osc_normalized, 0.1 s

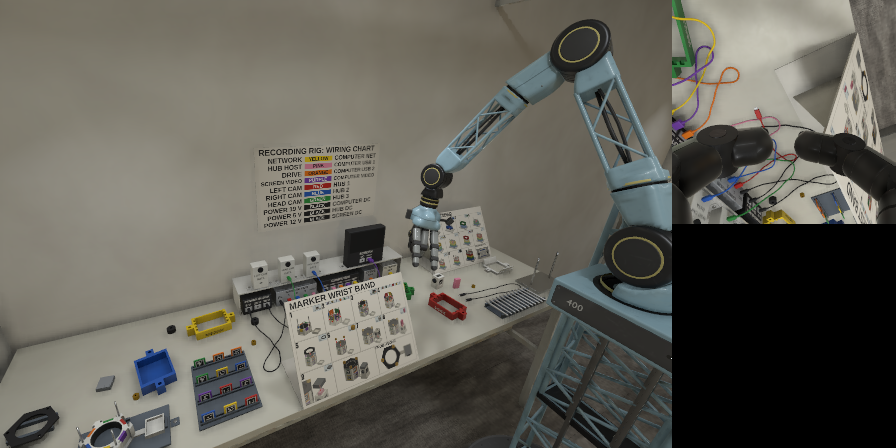R 274 -520 1112, 18 2 -98, 42 90 10, 15, tips 0 -20 158, 30 124 157, 0 18 160, -30 125 157. Base. Camera 984 255 1636, -42 -82 -39, -90 44 5

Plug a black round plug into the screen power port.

[0.000, 0.000, 0.000, 0.000, 0.000, 0.000, 0.81, 0.000, 0.000, 0.000, 0.000, 0.000, 0.000, 0.000, 0.000, 0.000, 0.000, 0.000, 0.000, -0.194, 0.000, 0.002]
